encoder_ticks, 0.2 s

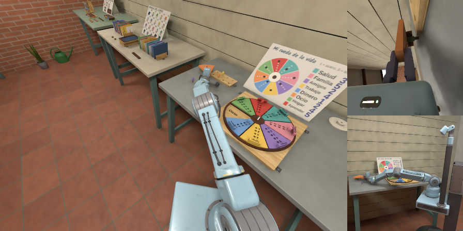R joints -21 76 -28 49 63 -31 -104, 928 91 897, 97 -23 -7, -8 -1 -100, 14. Torso joints 464. Base. Camera 16 197 1448, 64 11 -76, 16 -99 0
1806,2915,1727,2604,2768,1694,861,14,464,0,0,2048

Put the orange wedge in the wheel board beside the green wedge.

1792,2883,1733,2683,2711,1661,934,0,464,0,0,2048
